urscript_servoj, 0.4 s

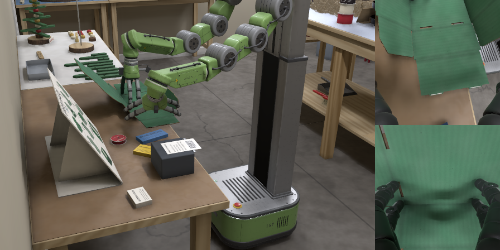R joints -15 31 27 49 44 -127 -30, 629 -52 857, 8 1 -100, 0 100 1, 117, tips 19 -67 146, 18 66 147, -18 67 147, -18 -67 147. L joints 18 48 13 29 92 -141 33, 615 226 883, -12 -65 -75, -98 18 0, 126, tips 18 101 127, 18 -102 129, -18 -102 129, -18 102 129. Torso joints 676. Base. Camera 1092 1734 1574, -35 -84 -42, -92 38 1
servoj([-0.2620, 0.5347, 0.4675, 0.8487, 0.7754, -2.2199, -0.5206]) # right
rq_move(18) # right
set_thumb([0.019, -0.067, 0.146]) # right
set_index([0.018, 0.066, 0.147]) # right
set_middle([-0.018, 0.067, 0.147]) # right
set_ring([-0.018, -0.067, 0.147]) # right
servoj([0.3228, 0.8458, 0.2313, 0.5124, 1.6062, -2.4579, 0.5691]) # left
rq_move(0) # left
set_thumb([0.018, 0.101, 0.127]) # left
set_index([0.018, -0.102, 0.129]) # left
set_middle([-0.018, -0.102, 0.129]) # left
set_ring([-0.018, 0.102, 0.129]) # left
set_torso([0.676])
set_base([0.000, 0.000, 0.0000])

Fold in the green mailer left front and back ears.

servoj([-0.2450, 0.5110, 0.4395, 0.8705, 0.7796, -2.1513, -0.5738]) # right
rq_move(48) # right
set_thumb([0.017, -0.043, 0.150]) # right
set_index([0.018, 0.056, 0.150]) # right
servoj([0.2636, 0.7570, 0.2382, 0.5844, 1.5593, -2.3765, 0.5532]) # left
set_ring([-0.018, 0.103, 0.128]) # left
set_torso([0.675])
